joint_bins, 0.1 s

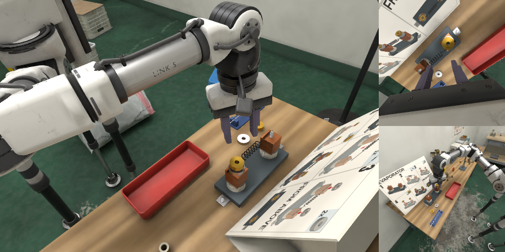R joints 39 108 -81 107 104 -91 111, 700 139 131, 9 -1 -100, -65 -75 -5, 46. Torso joints 530. Camera 870 -199 527, -48 53 -70, 80 60 -10

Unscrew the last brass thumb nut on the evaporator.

131 127 128 124 130 127 133 106 128
